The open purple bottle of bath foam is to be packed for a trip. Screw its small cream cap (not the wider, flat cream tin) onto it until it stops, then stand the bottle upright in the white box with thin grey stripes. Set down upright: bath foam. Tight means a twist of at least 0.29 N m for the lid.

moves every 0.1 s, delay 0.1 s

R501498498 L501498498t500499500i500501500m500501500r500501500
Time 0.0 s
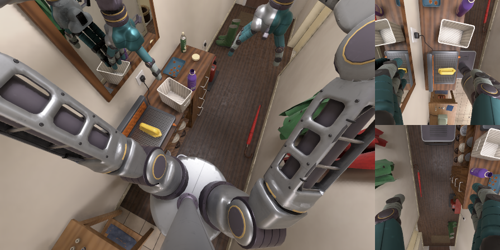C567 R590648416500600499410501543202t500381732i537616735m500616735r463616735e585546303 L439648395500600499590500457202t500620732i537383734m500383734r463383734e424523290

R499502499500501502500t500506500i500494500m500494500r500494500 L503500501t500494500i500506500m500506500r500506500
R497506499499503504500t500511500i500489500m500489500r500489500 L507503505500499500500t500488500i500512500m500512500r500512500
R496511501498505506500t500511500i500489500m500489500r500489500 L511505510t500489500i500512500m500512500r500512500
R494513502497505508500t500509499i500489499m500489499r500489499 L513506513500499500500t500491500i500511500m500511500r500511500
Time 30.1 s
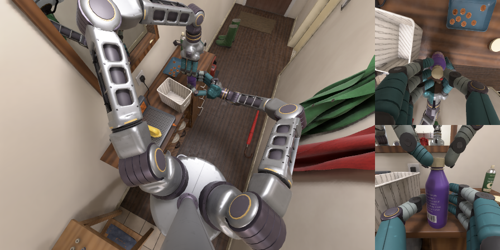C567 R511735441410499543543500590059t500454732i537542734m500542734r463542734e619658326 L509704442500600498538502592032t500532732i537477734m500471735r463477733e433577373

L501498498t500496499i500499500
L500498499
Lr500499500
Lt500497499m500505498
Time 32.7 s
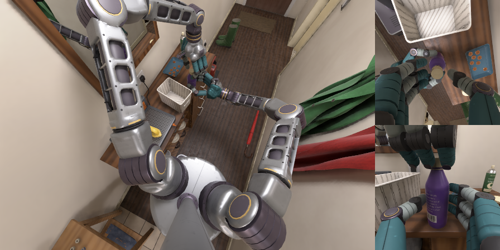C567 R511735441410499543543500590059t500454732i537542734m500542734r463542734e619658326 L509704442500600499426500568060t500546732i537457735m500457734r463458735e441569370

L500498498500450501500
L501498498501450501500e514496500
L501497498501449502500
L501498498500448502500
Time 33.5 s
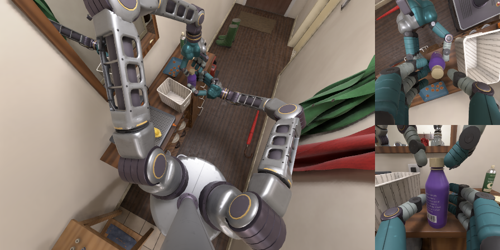C567 R511735441410499543543500590059t500454732i537542734m500542734r463542734e618658326 L509704442498600498432497427060t500546732i537457735m500457734r463458735e453561366

L501497498501447501500
L500498499501447501500
L501498499501447501500
L501497498501447501500
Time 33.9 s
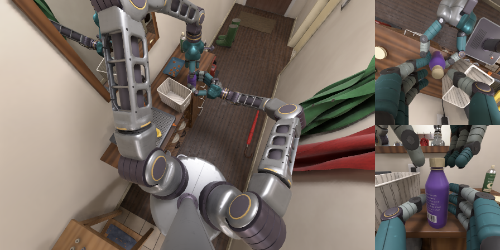C567 R511735441410499543543500590059t500454732i537542734m500542734r463542734e618658326 L510704442498600498505498400060t500546732i537457735m500457734r463457735e459557363

L501497498501451501500
L500498499501456501500
L500498499501466500500e510501500
L500499498502477500500
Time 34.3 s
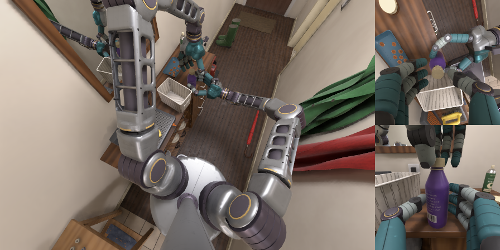C567 R511735441410499543543500590059t500454732i537542734m500542734r463542734e618658326 L510704443499600497571499430060t500546732i537457735m500457734r463457735e467555361

L499499498503486500500
L500498498502491500500
L501497498501495500500
hold
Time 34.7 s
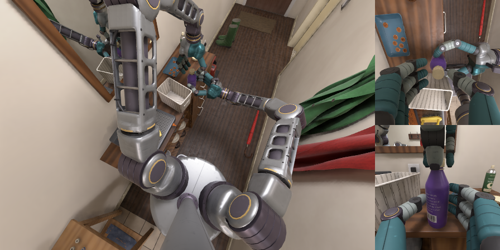C567 R511735441410499543543500590059t500454732i537542734m500542734r463542734e618658326 L509704443500600499587500451060t500546732i537457735m500457734r463457735e468553359

hold
Lt500499500i500501500r500501500
Lt500495500i500505500m500505500r500505500
L501498498
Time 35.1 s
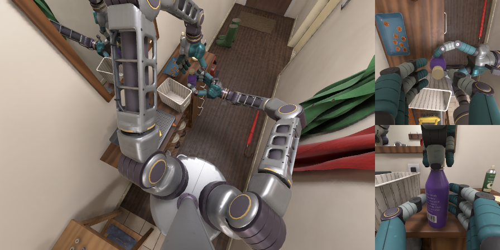C567 R511735441410499543543500590059t500454732i537542734m500542734r463542734e618658326 L510704442500600500588500453060t500545732i537458735m500457734r463458735e468553359

Lt500495500i500505500r500505500
Lt500495500i500505500m500504500r500505500
Lt500495500i500505500m500504500r500505500
Lt500495500i500505500m500504500r500505500
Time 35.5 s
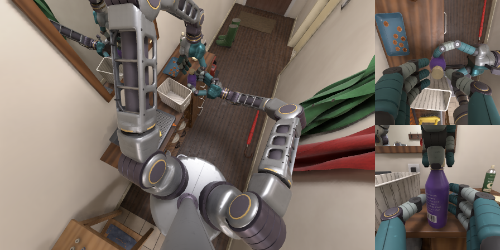C567 R511735441410499543543500590059t500454732i537542734m500542734r463542734e618658326 L510704442500600500588500453048t500539732i537464735m500463734r463465735e468553359

Lt500495500i500505500m500504500r500505500
Lt500495500i500505500m500504500r500505500
Lt500495500i500505500m500504500r500505500
L501498498500501500500t500495500i500505500m500504500r500505500
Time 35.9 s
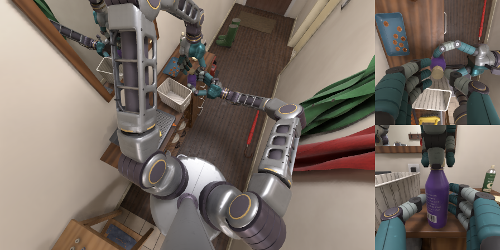C567 R511735441410499543543500590059t500454732i537542734m500542734r463542734e618658326 L510704442500600500588500453037t500533732i537471735m500468734r463471735e468553359

L501498498500508500500t500501500i500505500m500504500r500505500
L500498498500515500500t500501500i500505500m500499500r500505500
L500499498500518500500i500505500m500499500r500505500
L500499498500519500500i500505500r500505500
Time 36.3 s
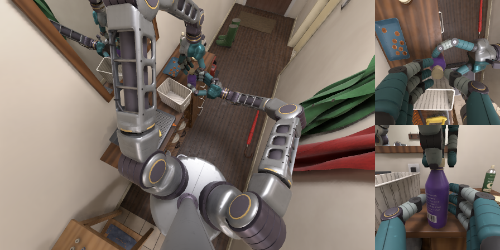C567 R511735441410499543543500590059t500454732i537542734m500542734r463542734e618658326 L510704442500600500580500440036t500533732i537476735m500469735r463477735e467553359

L500498498500519500500i500505500r500505500
L500498499500519500500i500505500r500505500
L501498499500519500500i500505500r500505500
L501499498500519500500i500505500r500505500
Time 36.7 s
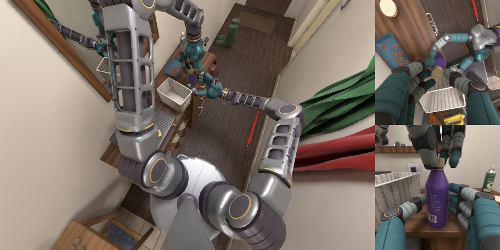C567 R511735441410499543543500590059t500454732i537542734m500542734r463542734e618658326 L510704442499600500560500420036t500533732i537482735m500468735r463483735e465554360

L500498498500518500500i500505500r500505500
L500498499500518500500i500505500r500505500
L500498499500518500500t500499500i500501500r500501500
L501498499500519500500t500490497i500503498m500505499r500503498
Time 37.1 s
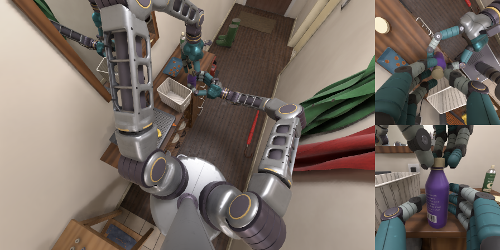C567 R511735441410499543543500590059t500454732i537542734m500542734r463542734e618658326 L510704442499600500536500407036t500533732i537488735m500468735r463488735e462555361

L501498499500519500500t500482493i500507496m500509497r500507496
L501498499500518500500t500476491i500510495m500513496r500510495e494508508
L500498499500518500500t500479492
L501497499500519500500m500516495
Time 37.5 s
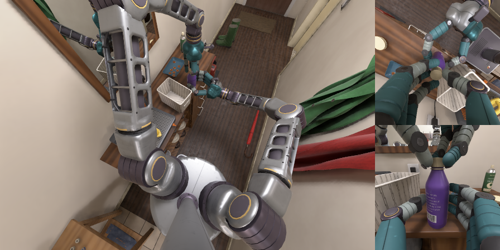C567 R511735442410499543543501590059t500454732i537543734m500542734r463542734e618658326 L510704442499600500509500400031t500526730i537496730m500467735r463496730e460556362

L501498499500519500500i500503500m500518495r500503500
L501498499500519500500
L501497499500520500500m500519495
L500497499500520500500
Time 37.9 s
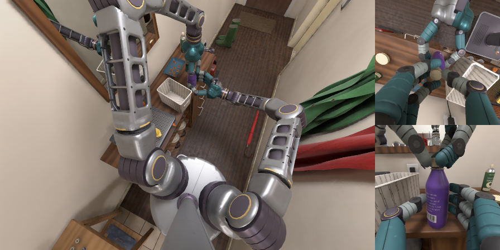C567 R511735442410499544544501590059t500454732i537543735m500542734r463542734e619658326 L510705442499600501481500402030t500525730i537500730m500467735r463500730e457557363

Rt500522494i500486496m500487497 L500497499500520500500i500501500r500501500
L500497500500519500500t500483494m500520494r500502500
L500497500499519500500m500521494r500501500
L500497499499518500500i500501500
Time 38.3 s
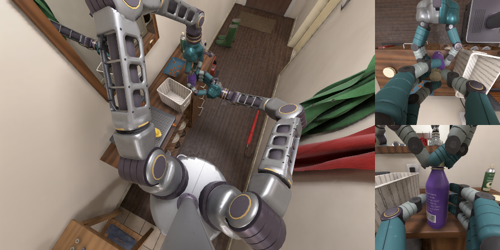C567 R511735442410500544544502590059t500454732i537543735m500542734r463541734e619658326 L510705442499600501455500411028t500524730i537500730m500467735r463502730e455558364

L500498500500512500500
Lm500522493
hold
hold
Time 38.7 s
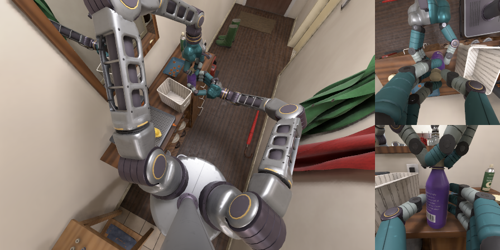C567 R511735442410499544544502590059t500454732i537543734m500542734r463541734e619658326 L510705442499600501443500418028t500523730i537501730m500467735r463503729e453559364

L501498498
L502498497500502500500
L502498495500503500500
L502498495500505501500
L502498495500509501500
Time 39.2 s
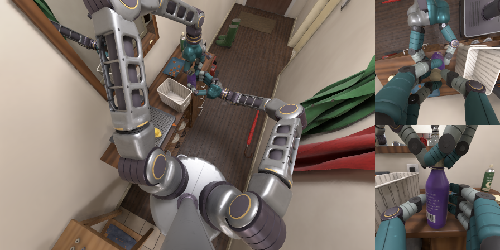C567 R511735442410499544544501590059t500454732i537542734m500542734r463541734e619658326 L510705441499600501442500418028t500523730i537501730m500467735r463503729e453558364

L501498495500512500500
L500498496500515500500m500523493r500496502
Rt500524494m500489498r500490498 L500498497499517500500
L500498498499518500500
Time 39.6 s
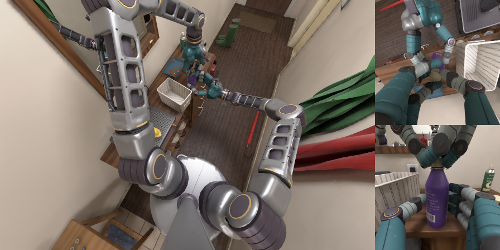C567 R511736441410499544544501590059t500454732i537542734m500541734r463541734e619658326 L510705440499600502431500428027t500522730i537501730m500467735r463505728e452558363

L500498499499517500500i500502500m500526492r500496503e494510507
L500498498500511500500
Lt500485494m500527491r500493504
L501498498
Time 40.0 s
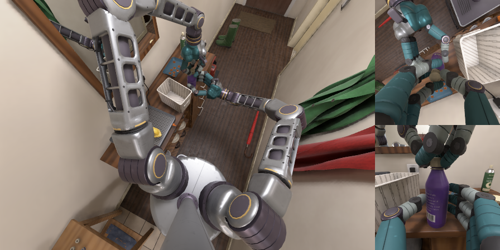C567 R511735441410498544544501590059t500454732i537542734m500541734r463541734e619659326 L510704440499600501418500443027t500522730i537502730m500467736r463508727e450559364

hold
Lt500489496m500520494r500494503
Lt500496499m500507498r500498501
Lt500501500i500499500m500499500r500499500
Lt500501500i500498500m500499500r500498500
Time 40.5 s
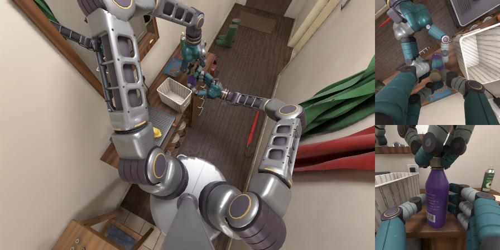C567 R511735441410499544544501590059t500454732i537542734m500541734r463541734e619659326 L510704440500600501418500443027t500522730i537503730m500466736r463508727e449559364

Lt500502500i500497500m500499500r500497501
Lt500502499i500497500m500498500r500496501
Rt500523494r500490498 Lt500506500i500491501m500495499r500488503
Lt500515501i500480503m500491499r500476505
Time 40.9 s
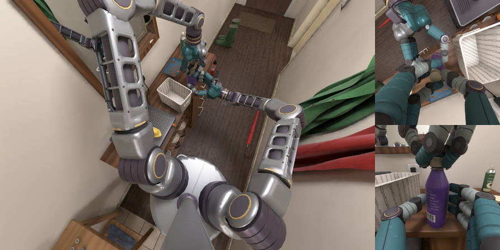C567 R511735441410499543543501590059t500454732i537542734m500542734r463541734e619658326 L510704440499600501417500444033t500525730i537500730m500464736r463507726e449559364

Lt500521501i500472503m500488499r500451507
Lt500519501i500467503m500487499r500453505
Lt500510500i500477502m500493499r500463502
Rt500522494i500488498m500489498 Lt500503500i500486501m500498499r500488501
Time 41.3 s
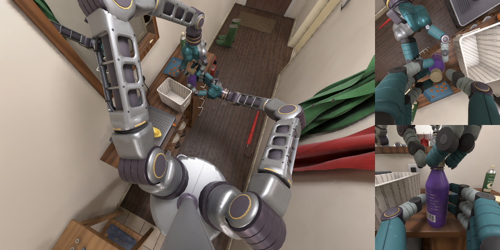C567 R511735441410498543543500590059t500454732i537542734m500542734r463541734e618659326 L510704440500600501417500444063t500543731i537472733m500452735r463465733e449559364

Lt500498500m500503500r500502501
L500498500500498500500m500504500r500507501
L500498501500495500500m500505501
L500499503500493500500m500504500
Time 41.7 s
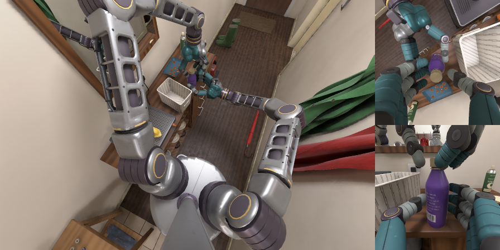C567 R511735441410499543543500590059t500454732i537542734m500542734r463541734e618658326 L510704440499600501418500443066t500545731i537459734m500451734r463456734e450559364

Rt500521494i500488497m500490498r500491498 L500499504500492500500m500505500
L500499504500492500500m500504500
L500499503500493501500
hold
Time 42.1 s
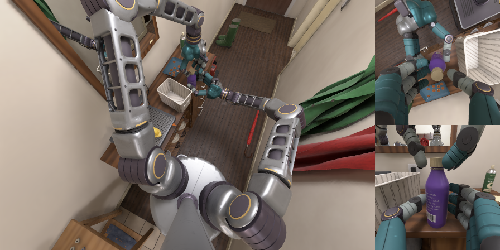C567 R511735441410499543543500590059t500454732i537542734m500542734r463541734e618658326 L510705442499600500424500435060t500545731i537459734m500457734r463458734e451560365

L501498499501499500500
hold
hold
hold
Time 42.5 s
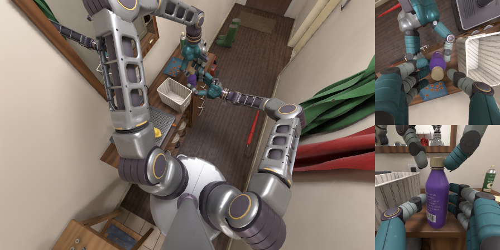C567 R511735441410499543543500590059t500454732i537542734m500542734r463541734e618658326 L510705442499600501427500432059t500545731i537459734m500458735r463458734e452560365

hold
L500498499
L499498500
hold
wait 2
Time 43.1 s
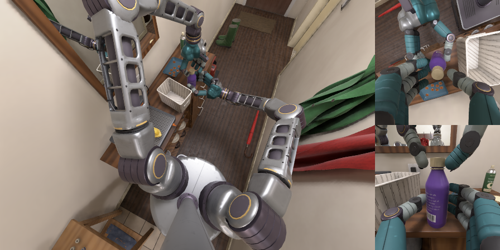C567 R511735441410499543543500590059t500454732i537542734m500542734r463541734e618658326 L509705443499600501427500432059t500545731i537459734m500458735r463458734e451561365

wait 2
Lt500493504m500506502
Lt500490502m500507501
Lt500488501m500508501
Lt500484498m500510499
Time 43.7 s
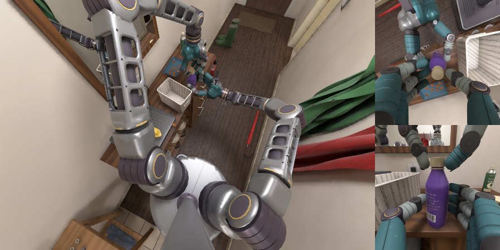C567 R511735441410499543543500590059t500454732i537542734m500542734r463541734e618658326 L509705443499600501427500432047t500538734i537459734m500463736r463458734e451560365

Lt500484498m500510499
Lt500484497m500510498
Lt500483496m500511498
Lt500481495
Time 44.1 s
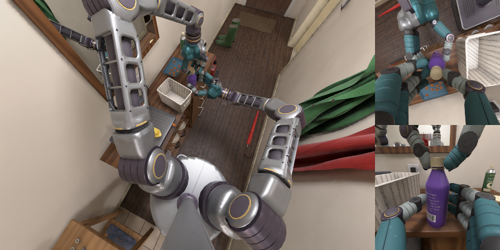C567 R511735442410499543543501590059t500454732i537543734m500542734r463541734e618658326 L509705443499600501427500432032t500528733i537459734m500467736r463458734e451560365

Lt500483495
Lm500514496
Lm500515496
Rt500521494i500486497m500488497r500490497
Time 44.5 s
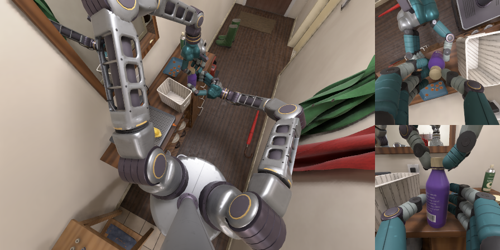C567 R511735442410499543543502590059t500455732i537543734m500542734r463541734e618658326 L509705443499600501427500432031t500525734i537459734m500465737r463458734e451560365

L502498499500501500500
L502498499500504500500
L501498499500508500500
L501498500500512500500
L501498500500514500500
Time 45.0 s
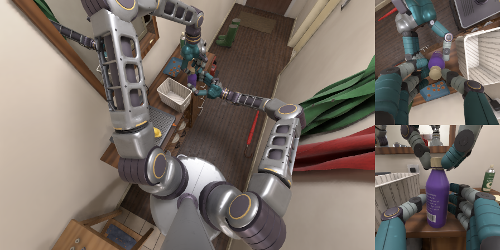C567 R511735442410498543543502590059t500454732i537543734m500542734r463541734e619659326 L509705442499600501422500438031t500525734i537459734m500465737r463458734e451560365

Rt500522494i500486497r500489497 L501498500500515500500
Rt500523494 L501498500500515500500
L501498501500513500500
L501498501501510500500
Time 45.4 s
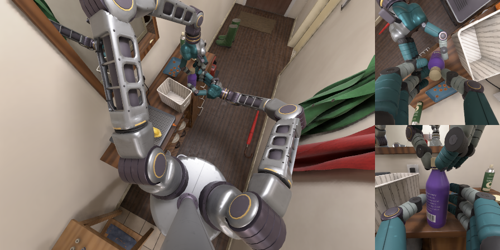C567 R511735442410499544544502590059t500455732i537543734m500542734r463541734e619658326 L509705443499600500411500455031t500524733i537459734m500465737r463458734e449562366

L501498501501506500500
hold
hold
hold
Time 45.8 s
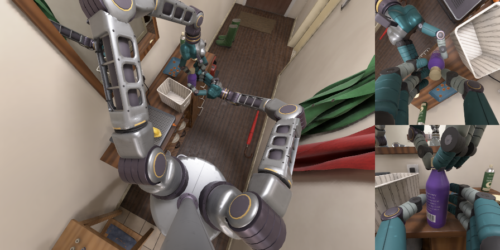C567 R511735442410499544544502590059t500455732i537543734m500542734r463541734e619658326 L509705443499600501408500460031t500524733i537459734m500465737r463458734e449562366

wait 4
Lm500515496
Lt500499501i500485504m500504500r500485504
Lt500527508i500460506m500474505r500460506
Lt500563508i500411492m500440503r500411492
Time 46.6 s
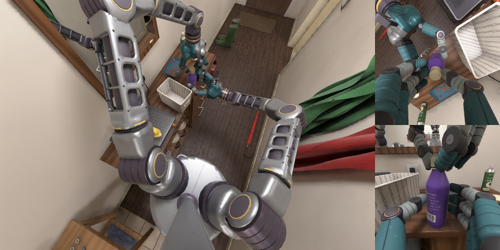C567 R511735442410499544544502590059t500455732i537543734m500542734r463541734e619658326 L509705443499600501408500460033t500526735i537450737m500465738r463449737e449562366

Lt500584499i500400472m500427497r500400472
Lt500565493i500434475m500444492r500435475
Lt500540490i500471483m500472493
Lt500521493i500486490r500485488
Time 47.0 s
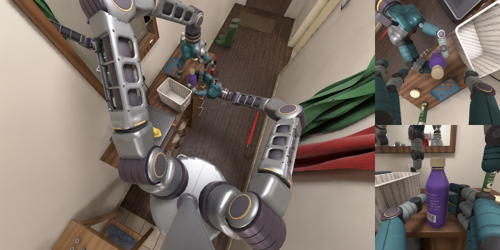C567 R511735441410499543543500590059t500454732i537543734m500542734r463541734e619658326 L509705443500600501408500461189t500606737i537349716m500389737r463349717e448562366

Lt500512495i500489491
Lt500507497
Lt500499499m500501500
L501498498500497500500t500492500m500507500
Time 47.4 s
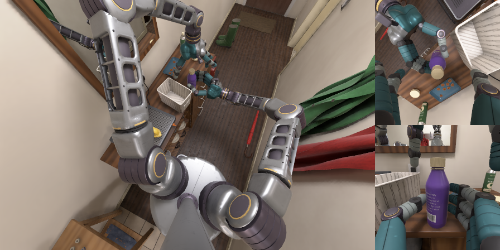C567 R511735441410499543543500590059t500454732i537543734m500542734r463541734e618658326 L509705443500600501408500461202t500620732i537341711m500384735r463337707e449562366

L501498498500492500500t500488500m500511500
L501498498500488500500t500489499m500510499
L501497497500486500500t500492499m500510499
L501497497500485500500t500494500m500511500
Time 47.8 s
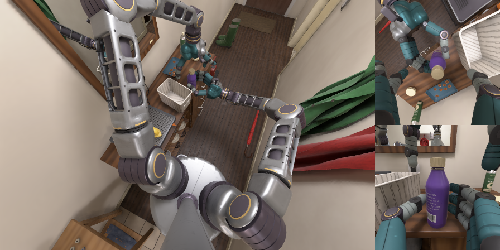C567 R511735441410499543543500590059t500454732i537543734m500542734r463541734e618658326 L509705443499600501414500449182t500607732i537342712m500396735r463336707e450562366

L501497498500484500500t500494500m500512500
L500498498500483500500t500493500m500512500
L501498498500482500500t500492500m500511500e505503503
L501498498500482500500t500492500m500512500
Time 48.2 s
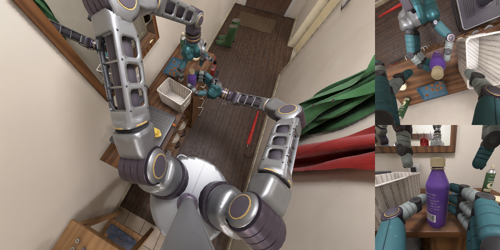C567 R511735441410499543543500590059t500454732i537543734m500542734r463541734e618658326 L509705443499600501429500429160t500599732i537342712m500411735r463336707e452560365

L500498498500482500500t500492500m500512500
L500498498500483500500t500492500m500512500
L501498497500483500500t500491500m500512500
L501498498500484500500t500491500m500512500
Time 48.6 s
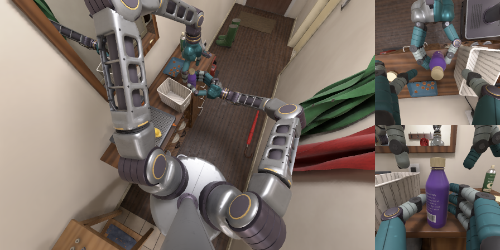C567 R511735441410499543543500590059t500454732i537543734m500542734r463541734e618658326 L509705443499600500451500413136t500590732i537342712m500426735r463336707e453559365

L501497498501486500500t500490500m500512500
L500497498501488500500t500490500m500512500
L501497498500490500500t500490500m500512500
Lt500490500m500512500
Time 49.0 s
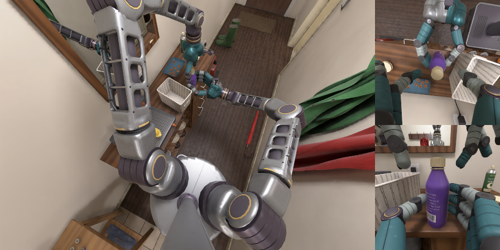C567 R511735441410499543543500590059t500455732i537543734m500542734r463541734e618658326 L510705442499600501471500404110t500579732i537342712m500441735r463336707e456558363

L500499498500499500500t500490500m500512500
Lt500490500m500512500
Lt500489500m500512500
Lt500489500m500505500
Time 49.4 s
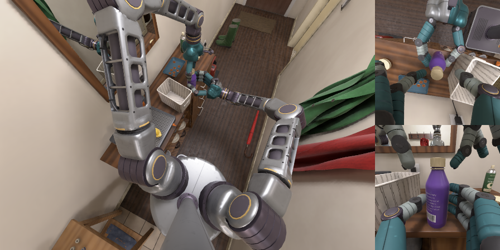C567 R511735441410499543543500590059t500454732i537543734m500542734r463541734e618658326 L509705442499600500474500403084t500568732i537342712m500455735r463336707e456558363

L501498499t500488500m500504500
Lt500488500
Lt500487500
Lt500487499
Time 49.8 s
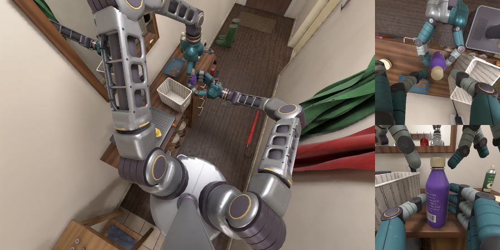C567 R511735441410499543543500590059t500454732i537543734m500542734r463541734e618658326 L510705442499600500474500404065t500554732i537342712m500461735r463336707e456558363

Lt500498499m500502499
Lt500495498i500497497m500511497r500504504
Lt500498500i500494494m500502500r500499500
Lt500496500m500502501
